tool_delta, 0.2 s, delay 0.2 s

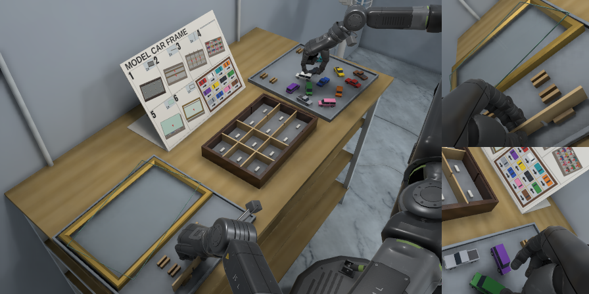R 309 773 1142, 0 100 0, -99 0 10, 15, tips 15 25 124, 16 68 125, 6 44 74, -10 40 66, -22 39 59. L -60 831 466, 0 100 0, 79 0 -61, 0, tips 15 -40 125, 24 -54 126, 6 -54 126, -10 -40 60, -21 -40 55. Base. Camera 868, -1 71 71, 100 1 0

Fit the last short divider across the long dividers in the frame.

R500500500500500500501t500500500i500500500m500500500r500500499l500500499 L512494455500500507500t501495498i499503499m500503499r500499499l500499499 B500500500
